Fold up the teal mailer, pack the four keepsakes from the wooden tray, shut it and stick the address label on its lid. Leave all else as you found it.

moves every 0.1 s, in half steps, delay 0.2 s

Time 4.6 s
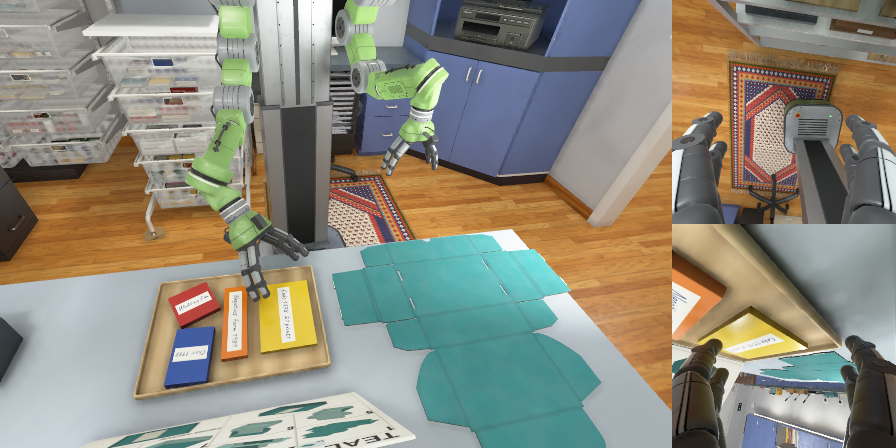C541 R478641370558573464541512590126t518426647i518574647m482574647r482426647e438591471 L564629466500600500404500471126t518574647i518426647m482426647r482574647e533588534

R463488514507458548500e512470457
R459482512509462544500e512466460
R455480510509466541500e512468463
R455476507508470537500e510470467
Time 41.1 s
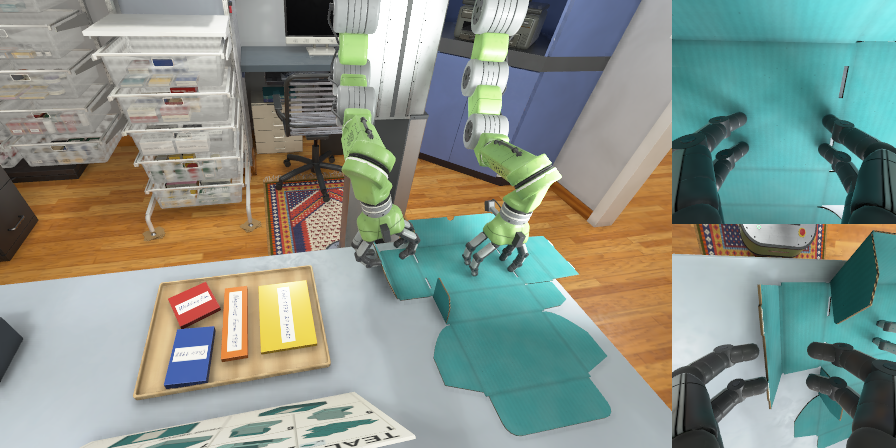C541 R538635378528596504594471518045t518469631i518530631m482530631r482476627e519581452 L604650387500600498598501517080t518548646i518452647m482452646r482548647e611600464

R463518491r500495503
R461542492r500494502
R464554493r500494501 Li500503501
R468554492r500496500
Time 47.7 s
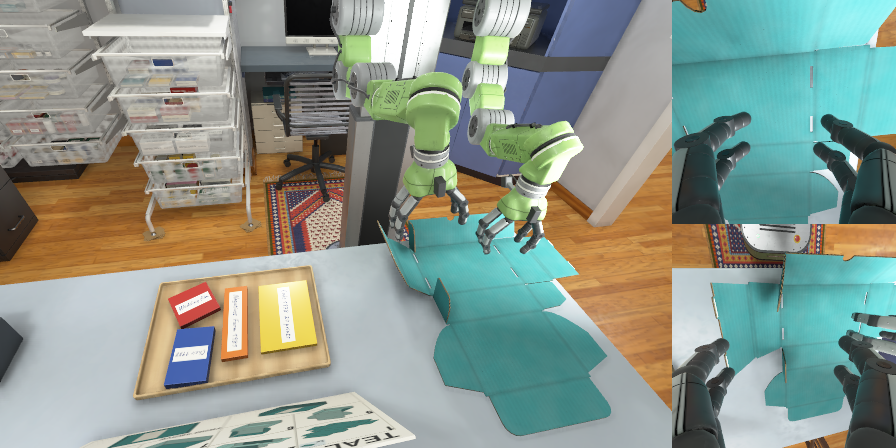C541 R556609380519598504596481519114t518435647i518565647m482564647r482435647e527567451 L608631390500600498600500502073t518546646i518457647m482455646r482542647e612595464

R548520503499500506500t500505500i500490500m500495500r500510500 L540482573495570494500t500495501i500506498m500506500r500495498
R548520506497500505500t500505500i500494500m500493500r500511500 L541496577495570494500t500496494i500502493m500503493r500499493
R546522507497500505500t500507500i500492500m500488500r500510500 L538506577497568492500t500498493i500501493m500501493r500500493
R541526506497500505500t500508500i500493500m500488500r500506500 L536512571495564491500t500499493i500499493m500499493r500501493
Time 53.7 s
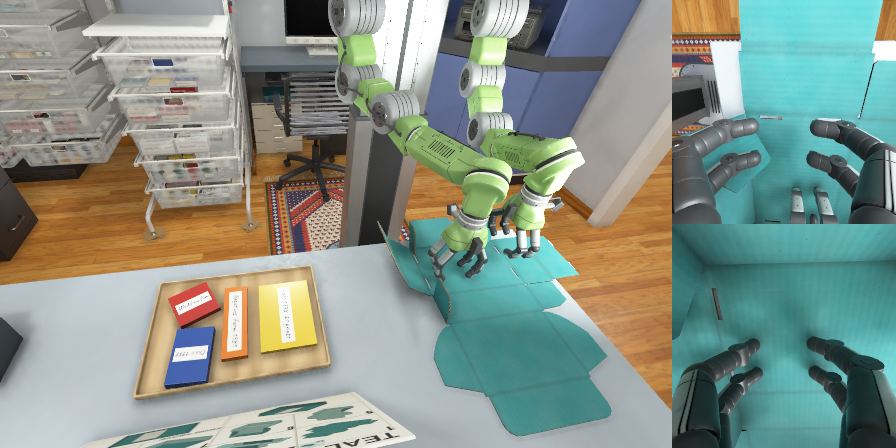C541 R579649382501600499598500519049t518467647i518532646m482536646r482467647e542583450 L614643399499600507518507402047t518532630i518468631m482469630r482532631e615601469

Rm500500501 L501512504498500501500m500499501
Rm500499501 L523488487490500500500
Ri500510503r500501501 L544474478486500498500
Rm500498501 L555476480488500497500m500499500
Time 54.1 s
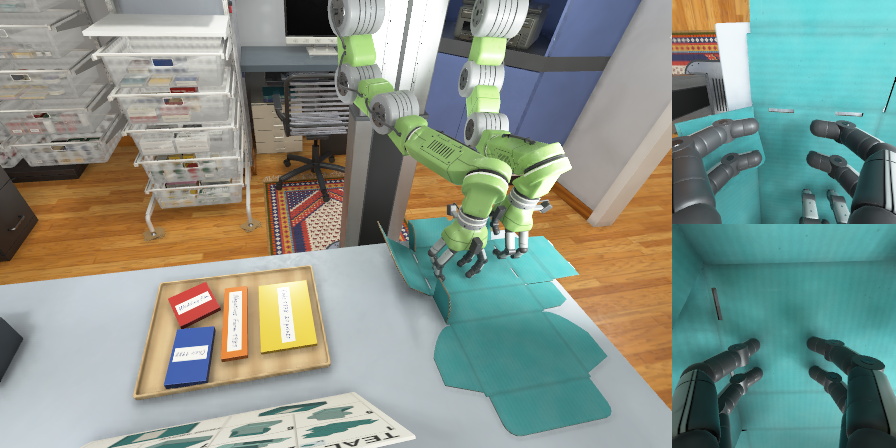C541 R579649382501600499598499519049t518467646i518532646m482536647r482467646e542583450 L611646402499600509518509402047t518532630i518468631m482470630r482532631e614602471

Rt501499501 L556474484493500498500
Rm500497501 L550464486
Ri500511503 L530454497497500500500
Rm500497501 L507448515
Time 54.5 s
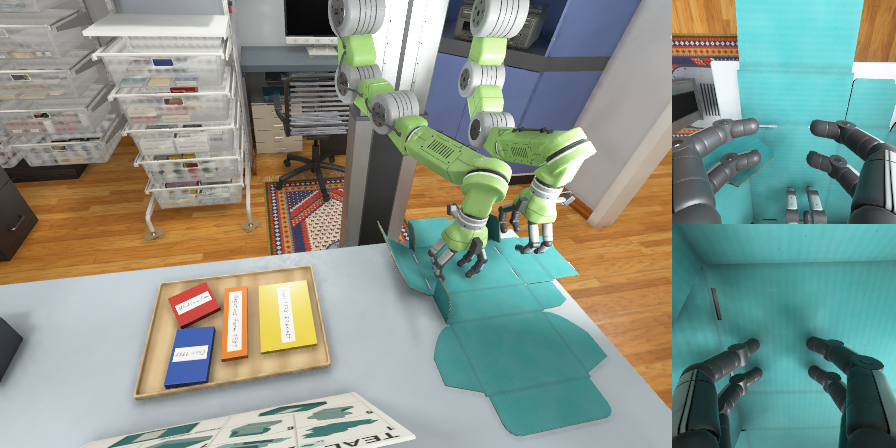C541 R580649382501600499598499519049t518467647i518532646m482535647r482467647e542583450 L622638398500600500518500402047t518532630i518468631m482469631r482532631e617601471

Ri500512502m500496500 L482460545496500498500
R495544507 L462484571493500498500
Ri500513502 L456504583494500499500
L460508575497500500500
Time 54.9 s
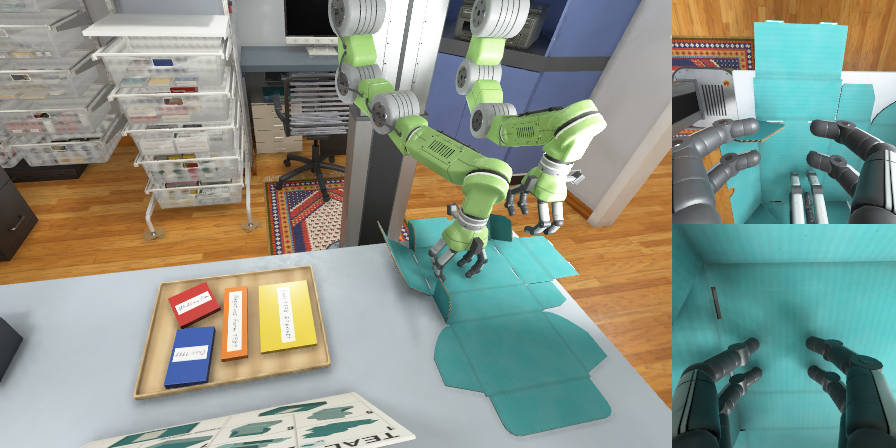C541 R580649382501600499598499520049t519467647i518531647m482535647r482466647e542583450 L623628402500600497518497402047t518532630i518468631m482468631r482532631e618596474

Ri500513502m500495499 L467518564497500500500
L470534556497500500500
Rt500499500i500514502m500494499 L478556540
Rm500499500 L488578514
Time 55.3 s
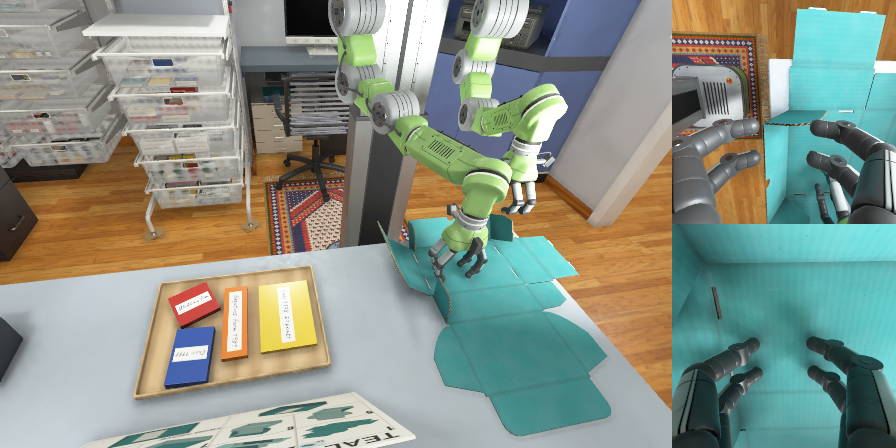C541 R579649382501600499598499520049t519467647i518532646m482533647r482467647e542583450 L615628420502600491518491402047t518532630i518468631m482468631r482532631e615599492

Rm500502500 L500572484
R498542507 L509548460
L511520446500500500500
R498544507r500500501 L511508443
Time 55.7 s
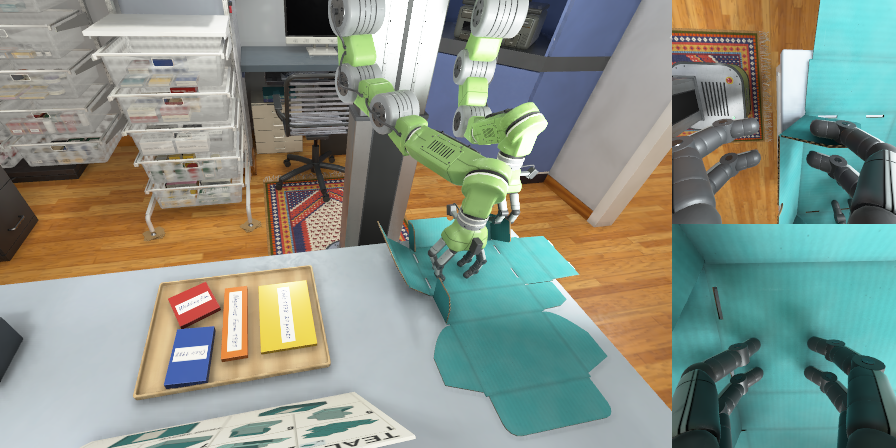C541 R579649382501600499598499520049t519468646i518533646m482531646r482468646e542583449 L613640422502600492517492402047t518532630i518468631m482468631r482532631e614608498

Rt500498501 L507496467
L501486504
Rt500497501 L505466522
Rr500499501 L514440514
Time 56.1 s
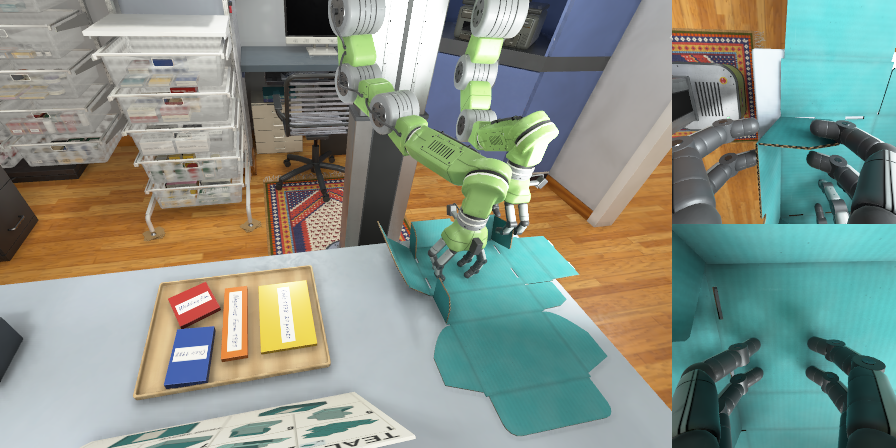C541 R579649382501600499598499520049t519468646i518533646m482532646r482468646e542583450 L614639414502600492517492402047t518532630i518468631m482468631r482532631e614607489

L531438488500496500500
Ri500514503 L552454462501492502500
L563472448502476506500
L566484445501454512500
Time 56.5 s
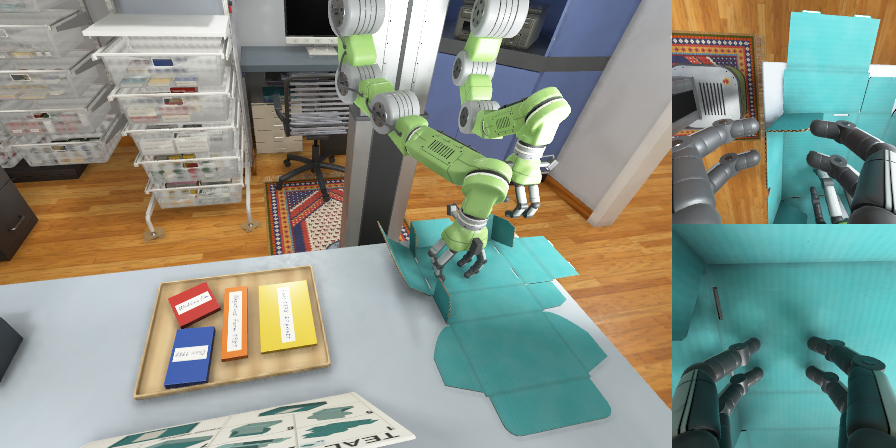C541 R579649382501600499598500520049t519468647i518533646m482532646r482468646e542583449 L618627415502600491519491402047t518532630i518468631m482468631r482532631e615600490

Rt499496501 L562496446501438514500
L558504441500434516500
Rr500498501 L549514436502434516500
L538524432505434516500
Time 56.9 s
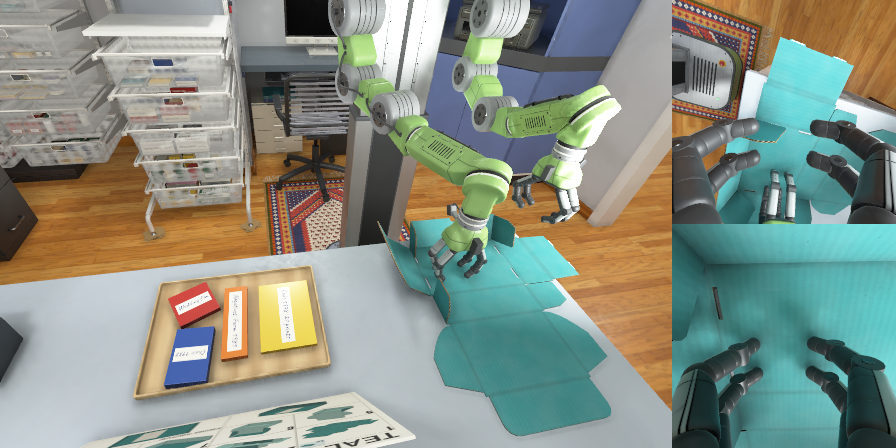C541 R579649382501600499598500519049t518468647i518533646m482532646r482467646e542583449 L631623405496600492551495414047t518532630i518468631m482468631r482532631e620593479

L527534428508432517500
Ri500515503 L517544428508434517500
Rr500499502 L507548431508434517500
L499550434511434517500
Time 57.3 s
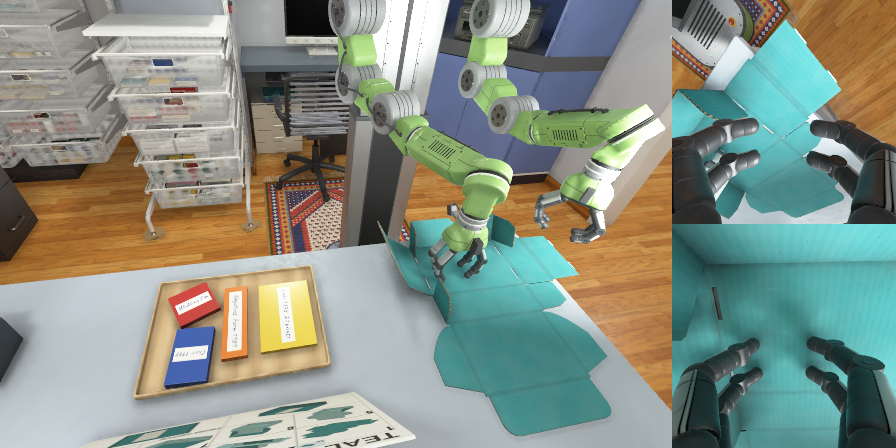C541 R580649382501600499598500519049t518467647i518532646m482532646r482467646e542583449 L638627391487599494584508447047t518532630i518468631m482468631r482532631e626588467

L499552437514434517500
Ri500516503 L500556439515436519500
L499570447512446516500
Rr500498501e498518504 L500586462510460513500e516460462
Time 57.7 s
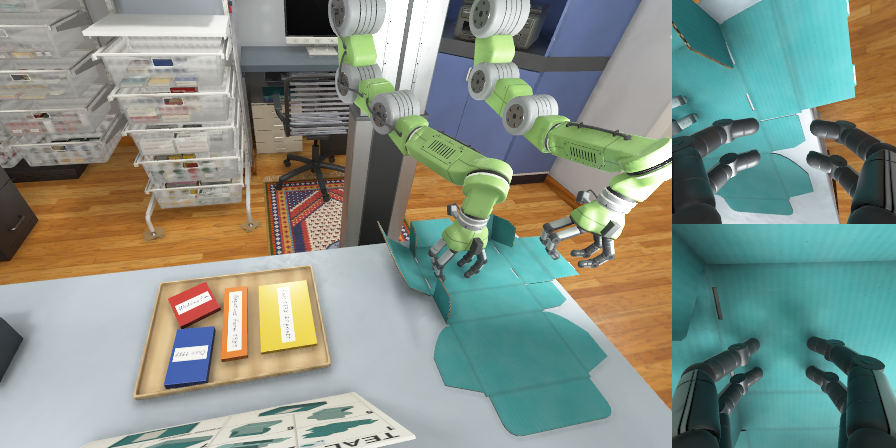C541 R579649382501600499598500519049t518467647i518532646m482532646r482467647e542583449 L639635378477597495597522491047t518532630i518468631m482468631r482532631e631583456

L500576477505476506500
Rt500497500 L501542489
R496542508
Ri500517503
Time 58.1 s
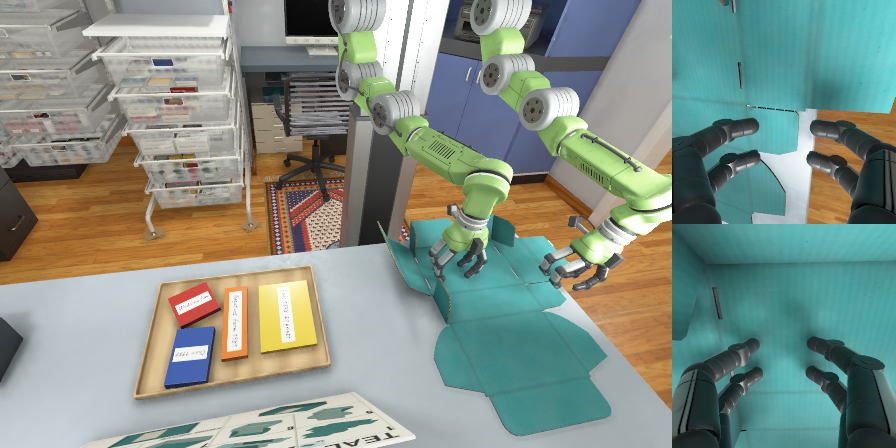C541 R580649382500600499598500519049t518467647i518532646m482532646r482467646e542583450 L639648372470595496594530517047t518532630i518468631m482468631r482532631e635575447

Rr500498502
hold
hold
Rt501498501i500517503 L499512496
Rt501499501r500497502 L499514493
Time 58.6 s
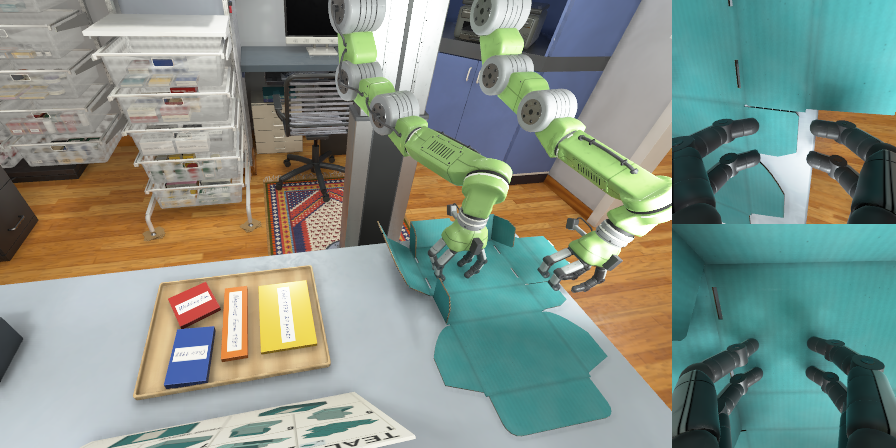C541 R579649382501600499598499519051t518466646i518533646m482532646r482467646e542583450 L639649372471596495594529516047t518532630i518468631m482468631r482532631e634576447

hold
Ri500517503 L500510497
Rt501500500
Rt500501500
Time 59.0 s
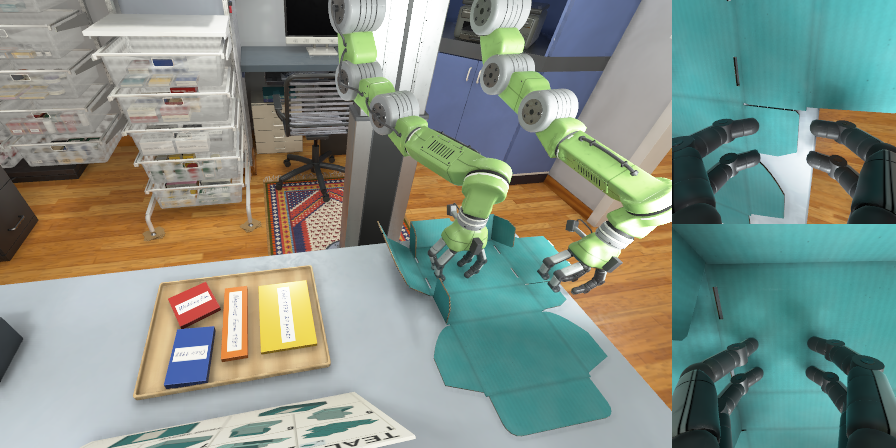C541 R579649382501600499598499520051t519465647i518533647m482532646r482468647e542583450 L638649371471596495594529516047t518532630i518468631m482468631r482532631e634576446

L499510496
Rr500496502 L495518494
L488524491
L487526493
Rr500495501 L489522496
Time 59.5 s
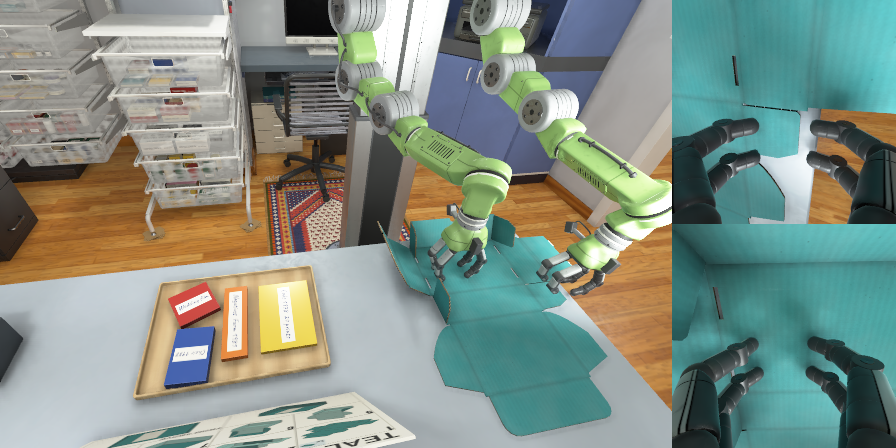C541 R579649382501600499598499519051t519466647i518533647m482532646r482468647e542583450 L638651370471596495594529516047t518532630i518468631m482468631r482532631e634576446

Rt500502499 L489516496
Rr500494501 L486514496t500500501
L483514495
L482510496
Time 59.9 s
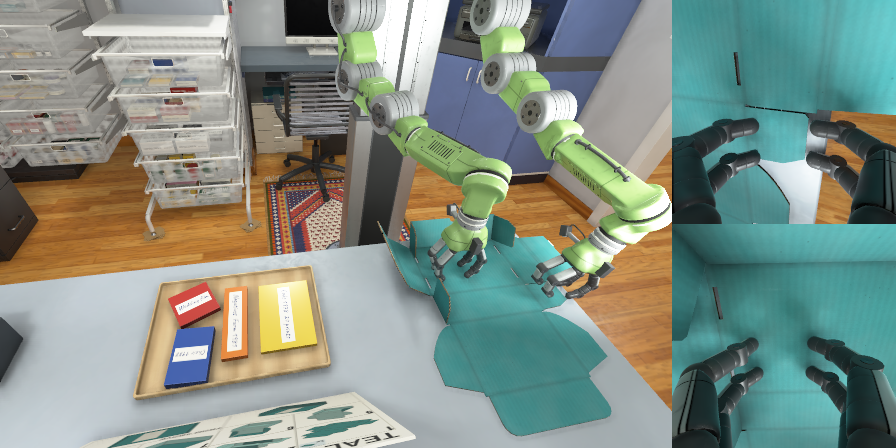C541 R579649382501600499598499519050t519466647i518533647m482532646r482468647e542583450 L636652370472596495594529516047t518531630i518468631m482468631r482531630e633576445

Ri500518502 L485506497
Rt500499500i500519502 L487500500
L489496499t500496500
Ri500520503 L489490499t500495500r500496499
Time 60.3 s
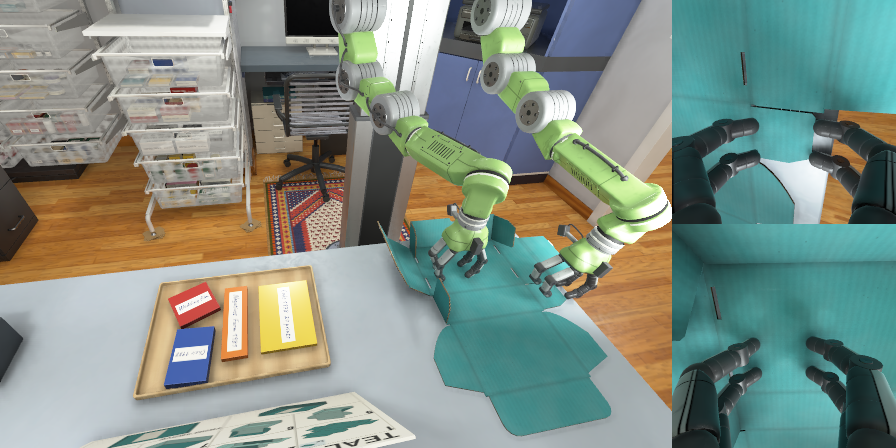C541 R580649382501600499598499519048t519468646i518531646m482532646r482466646e542583450 L634652369472596495594529516051t518535631i518468631m482468631r482535631e632576445

L488488497t500493499r500495499
Ri500521502r500497502 L483484495r500494499
L481480492t500492498r500493498
Rt500500501 L475478491t500491498
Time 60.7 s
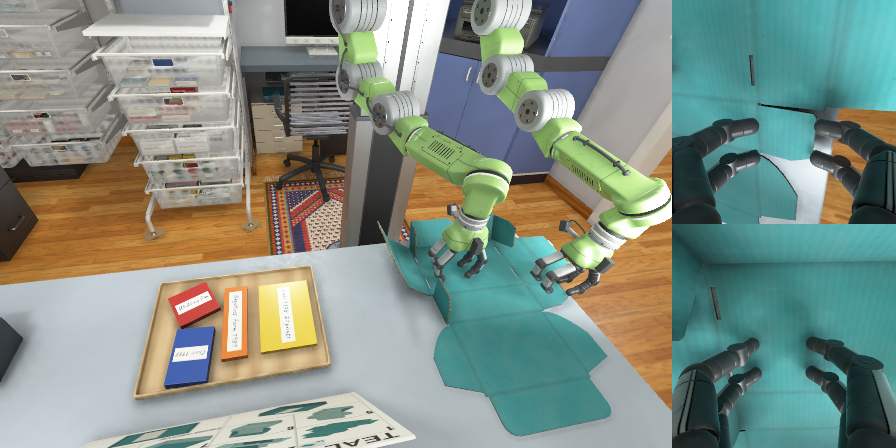C541 R580649382501600499598499519048t519467646i518531646m482532646r482466646e542583450 L634649370472596495594529516052t518536633i518468631m482468631r482536632e632576446

Ri500522503 L473480491t500490498r500492498
Rt499500501m500501501 L468482492t500490498r500492498
L467488490
Ri500523502r500497502 L473494491t500492499
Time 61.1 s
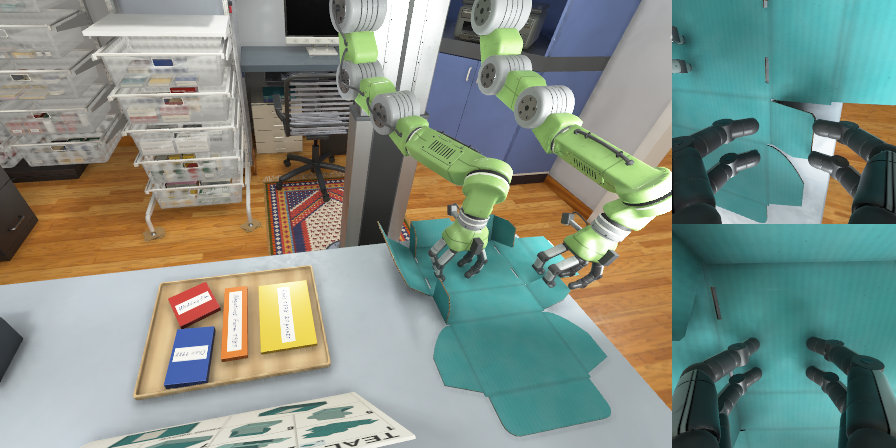C541 R580649382501600499598500519048t519467646i518532646m482533646r482466646e542583450 L632642369472596495595528516049t518534631i518468631m482468631r482533630e631574446

Ri500523502r500497502 L498502497t500494500
L523514500r500500502
L535534503t500499501r500502502
L531550504t500504502r500504502
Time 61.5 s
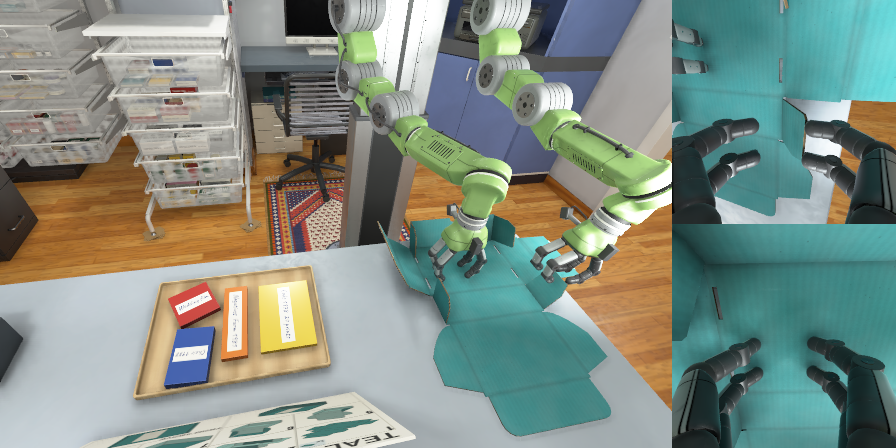C541 R579649382501600499598499519049t518468647i518533646m482534647r482468647e542583449 L629639369472596495594529516041t518526629i518468631m482468631r482526629e629573446

Rt500497501i500521502m500498500 L524554504t500506501r500504501
Rr500494502 L514550502t500506501
Rm500497500 L507550499r500502500
Rt500497500r500494502 L499546498
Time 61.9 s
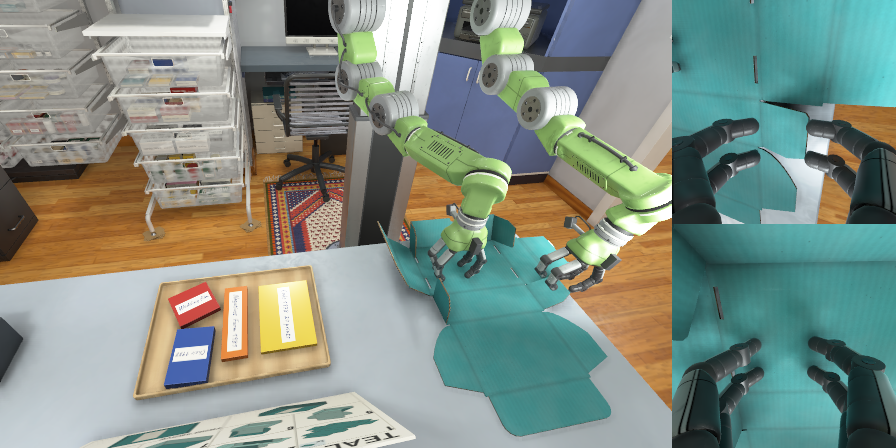C541 R579649382501600499598499519049t518469647i518534647m482534647r482468647e542583450 L635647369471596495594530516045t518529631i518468631m482468631r482530631e633574446

Rt500496500i500520502 L482530494500498500500
L469510489
Rm500498499r500494501 L464498490
Rm500498499 L465486492502500499500
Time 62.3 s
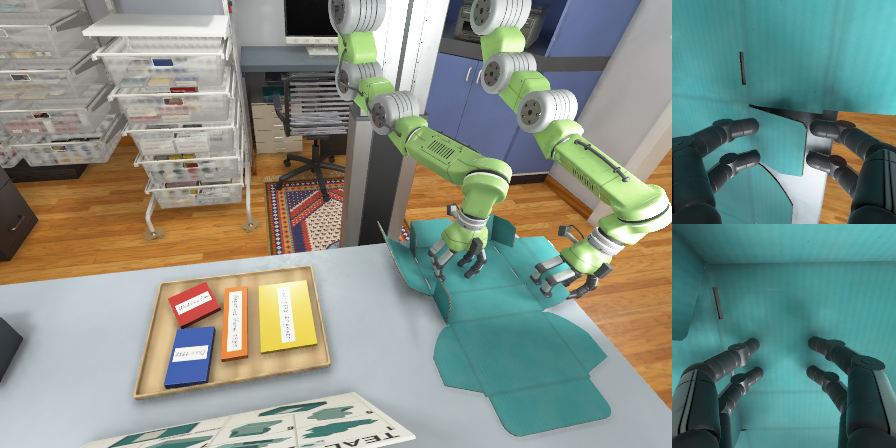C541 R579649382501600499598499519051t518466647i518534647m482533647r482468647e542583450 L634652369471596495594529517047t518532630i518468631m482468631r482531630e633576445

Rt500499500 L468472492500500497500
Rt501500500m500501500r500493501 L467466493500500497500
Rr500493502 L462468494500500497500
L454472490
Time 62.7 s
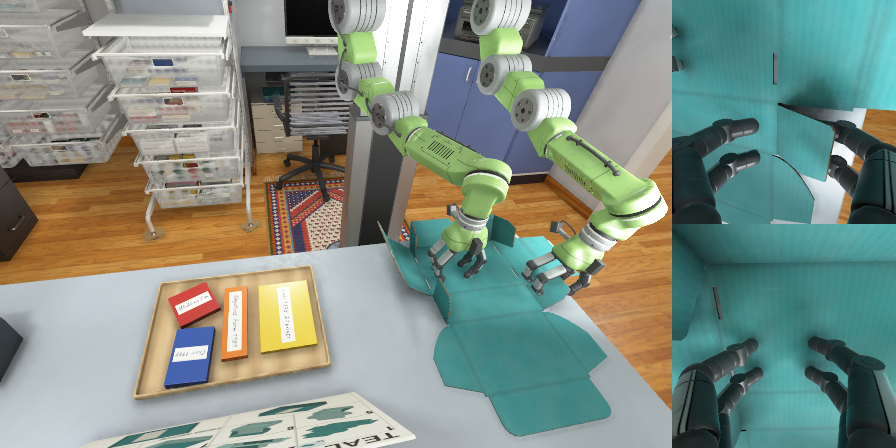C541 R579649382501600499598499519052t518465647i518534646m482531646r482467646e542583450 L627647368473596495595528517048t518532631i518468631m482468631r482532631e629575445

Rt500501500i500520502 L447482488502500499500
R499542508501502502500 L445494488
L445506488
Rt500502500 L449516487
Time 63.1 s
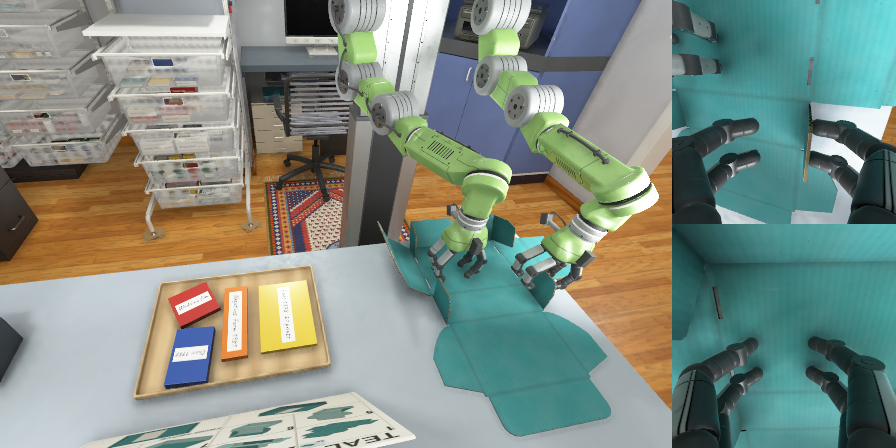C541 R579649382501600499598499519052t519465647i518534647m482532646r482467646e542583450 L619642367474596495595526517048t518532631i518468631m482468631r482532631e624574445

L452532487
Ri500519502 L456540489t500498500
Rt499502500r500492502 L464550493
Rt499503500 L475550497
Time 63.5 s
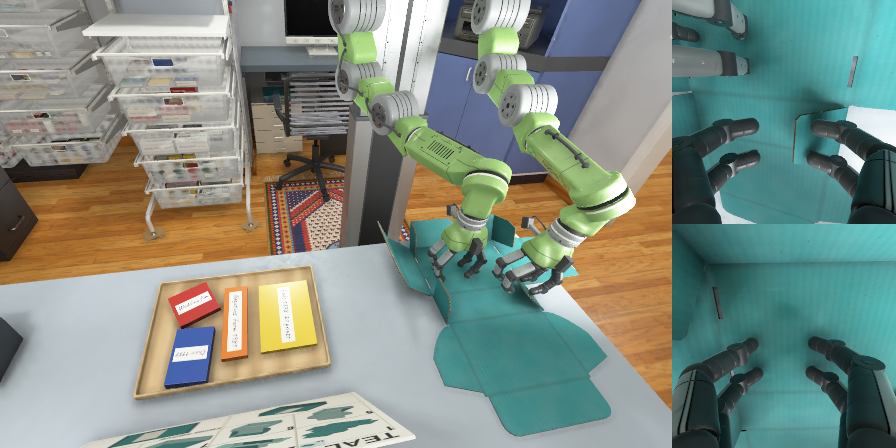C541 R579649382501600499598499519052t519466647i518534647m482532646r482468646e542583450 L606644364474597496595526517048t518532631i518468631m482468631r482532631e619573443

L488534497t500500499
L500510500
L513484500t500501501
L526462500t500501501
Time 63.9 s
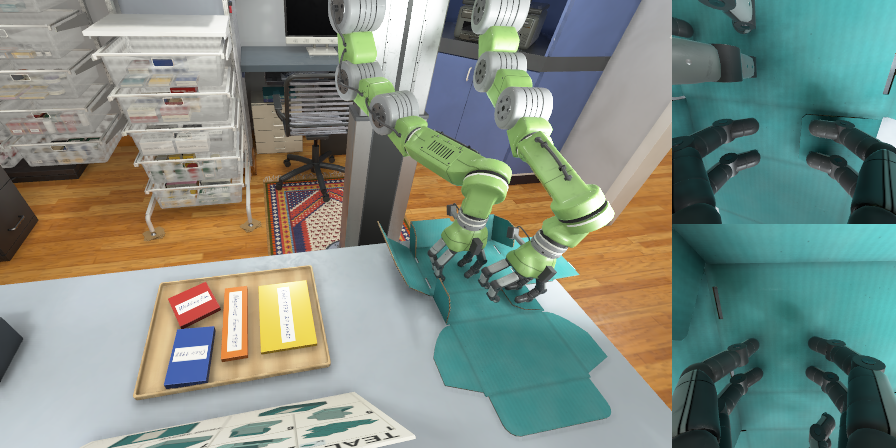C541 R579649382501600499598499519051t518467647i518534646m482532646r482467646e542583450 L602650364474597496595526517046t518531630i518468631m482468631r482531630e616574441

L540446502
Ri500518502 L550446509
Rt500502500r500491502 L562448520501502502500
L571460536501500504500
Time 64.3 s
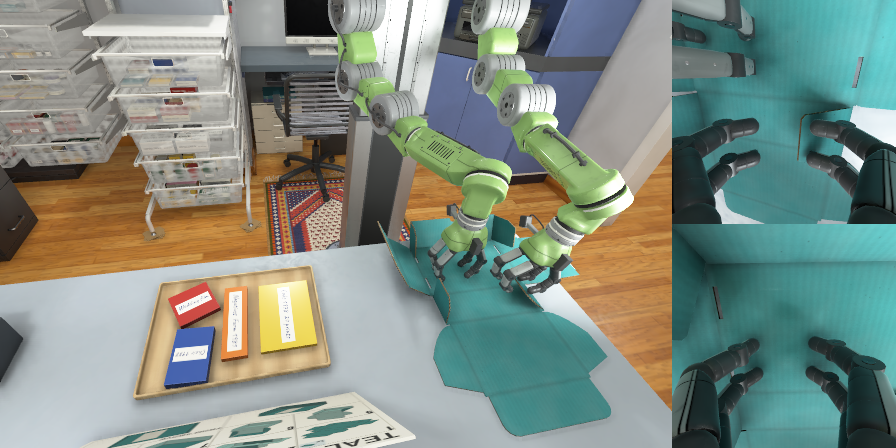C541 R579649382501600499598499519051t518467647i518534647m482532646r482468646e542583449 L606642364474596495595526517047t518532631i518468631m482468631r482532631e618573443

L580486554500500510500
L583510567500500513500
L584520574500502513500
Ri500517503 L582524575500502510500e536534558
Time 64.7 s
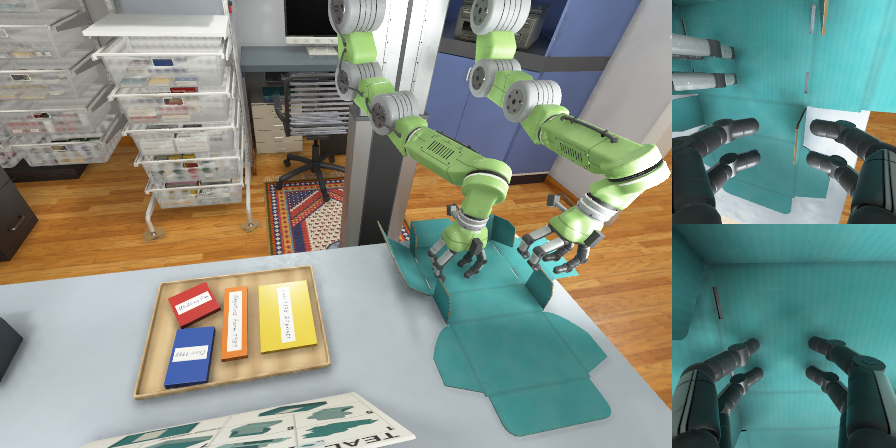C541 R579649382501600499598499519051t518467647i518534646m482532646r482468646e542583449 L622633373470595494594531517047t518532631i518468631m482468631r482532631e625572451

Rt501503501r500490503 L581532574500500510500
L578542566500500510500
Rt501503500 L573554557
L568566548
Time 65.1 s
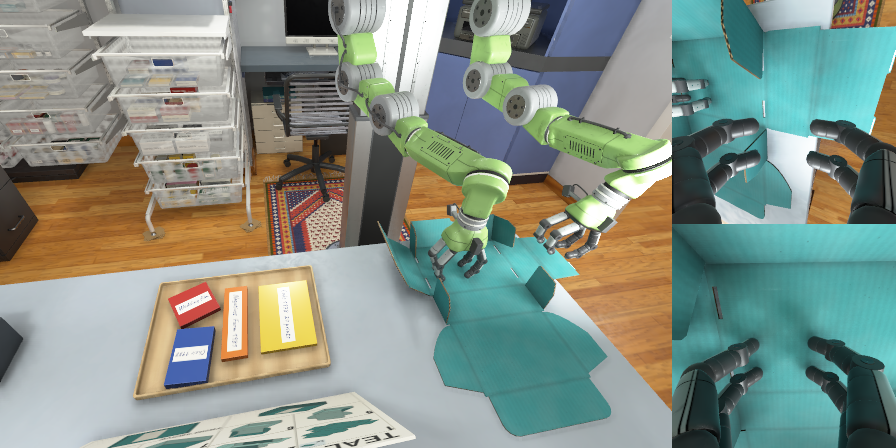C541 R579649382501600499598499519051t518466647i518533647m482532646r482467647e542583449 L636636387464593493592537516047t518532631i518468631m482468631r482532631e632579463

Ri500518502 L565572543
R496542508t500499500 L555568538
Rt499498500r500491502 L532544521
Ri500518501r500491501
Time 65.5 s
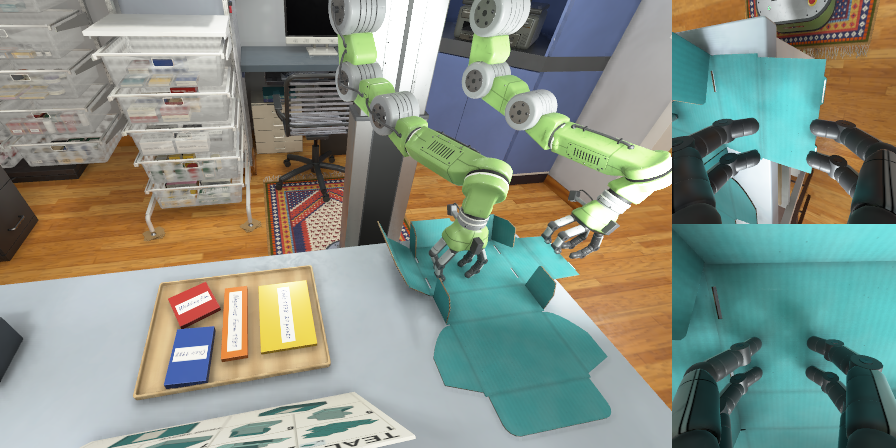C541 R580649382501600499598499519047t519469647i518533647m482532646r482467647e542583450 L652648399461592493590540516047t518532631i518468631m482468631r482532631e638585469

L500506497
Ri500519501
R496542508
Rt500499500
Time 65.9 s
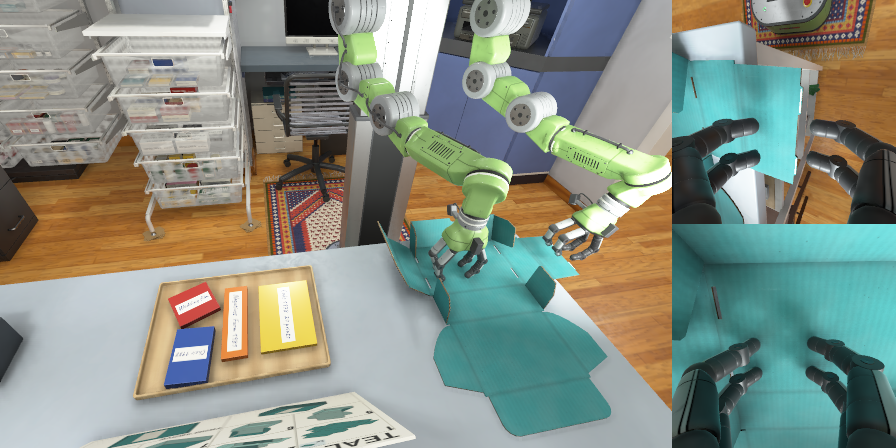C541 R580649382501600499598499519049t518468647i518533646m482532646r482467647e542584450 L655651401461592493590539516047t518532631i518468631m482468631r482532631e640587470

L499518496
L497532492
R496542508t500499500 L488534491500502500500
Rr500492502 L478524492
L468514492500500500500
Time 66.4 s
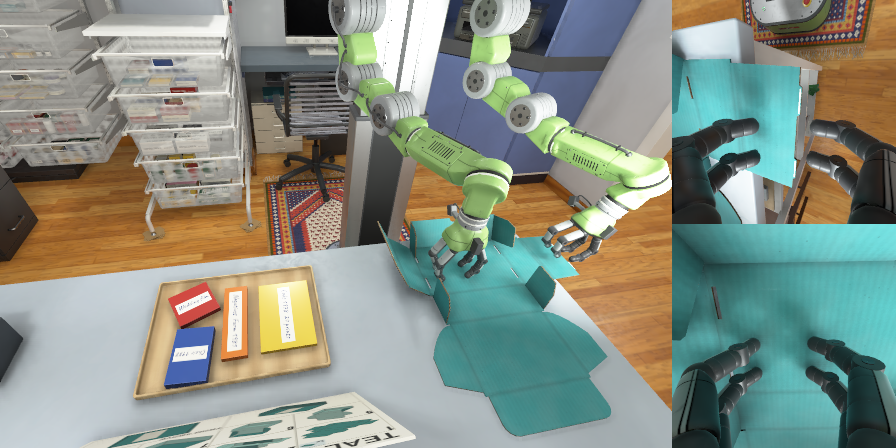C541 R580649382501600499598499519049t518468646i518533646m482532646r482466646e542583450 L655653400461592493591539516047t518532631i518468631m482468631r482532631e640587470

Rt500498500 L461508492
L453500491
L442492487
L442486487500500497500
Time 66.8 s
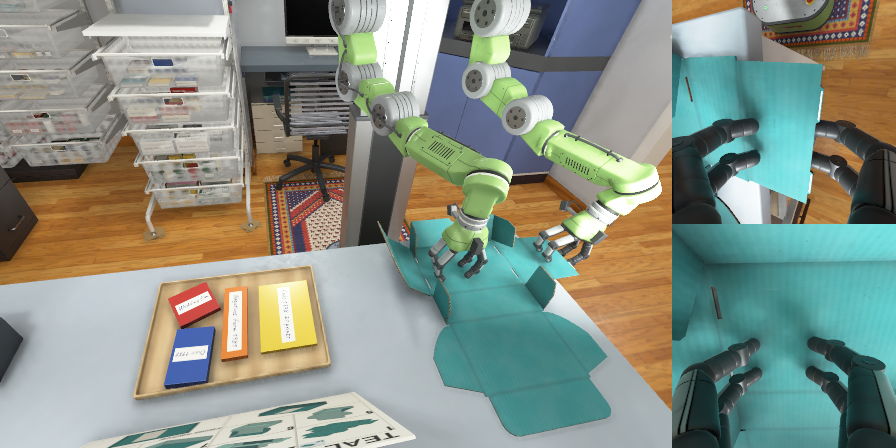C541 R580649382501600499598499519049t518467646i518533646m482532646r482466646e542584450 L649655399461592493591539516047t518532631i518468631m482468631r482532631e637589470

L450482488501500494500
L463478491503500488500
Rt500500501i500519503 L469478493505500481500t500498500
Rt500501500i500507502m500498500r500499501 L468472492504500482500t500496500r500496499
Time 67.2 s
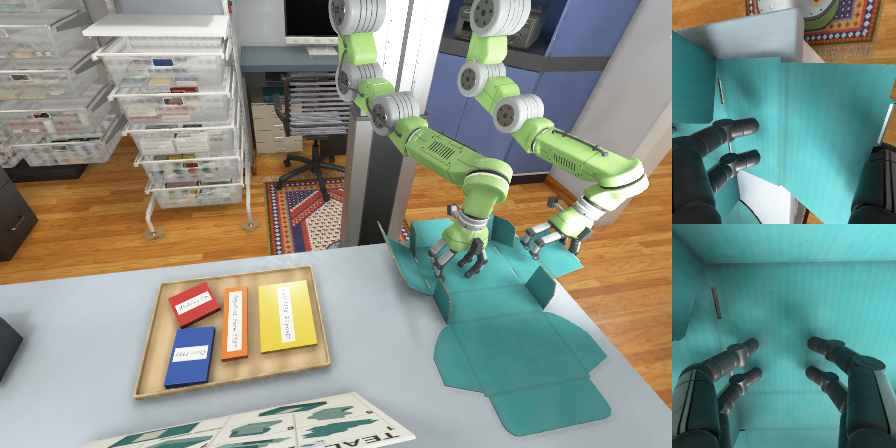C541 R580649382501600499598499519051t518466646i518533646m482532646r482466646e542584450 L640652398463593493591537516049t518533631i518468631m482468631r482533631e631589472

R495544507t500506499i500495500m500493499r500508499 L463460491t500495501i500498502m500498502r500496501
R495542507t500507499i500493499m500492499r500510499 L460452488502500499500t500499506i500494507m500494507r500500507
Ri500492499m500492499 L461452490t500500506i500497503m500498503r500498504
L459456487t500502506i500495507m500495507r500502509
